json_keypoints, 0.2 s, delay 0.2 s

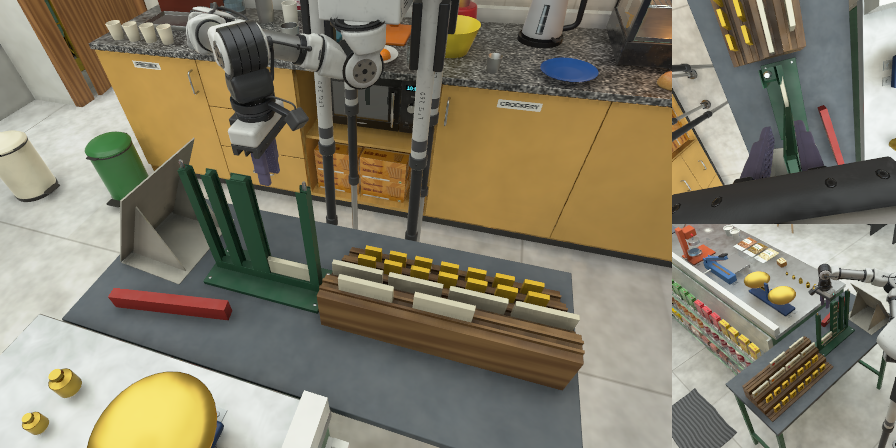R 710 -29 344, 0 0 -100, 100 0 0, 26. Base. Camera 1222 302 803, -65 -27 -71, -32 95 -6
{"arm": {"points": [710.0, -29.1, 464.5, 687.1, -28.9, 344.4, 733.2, -29.0, 344.5]}, "base": [0.0, 0.0, 0.000]}

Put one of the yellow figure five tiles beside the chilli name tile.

{"arm": {"points": [710.0, -29.2, 471.5, 687.1, -29.0, 351.4, 733.2, -28.9, 351.5]}}
